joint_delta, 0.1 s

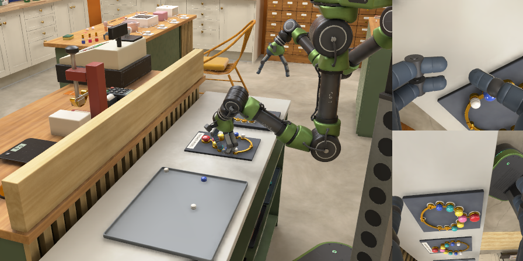R joints 9 42 76 35 -93 153, 700 -230 992, -14 22 -97, -84 -54 0, 126, tips 0 -75 146, 12 74 147, -12 74 147. L joints 44 -10 131 29 -94 140, 354 411 883, -2 -1 -100, 99 -10 -2, 22, tips 0 20 130, 12 -19 131, -12 -19 130. Torso joints 595. Base. Camera -712 1380 1608, 72 -57 -41, -62 -79 0

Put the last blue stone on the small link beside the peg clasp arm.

L583523462483521510499t500500500i500500500m500500500 B500500500
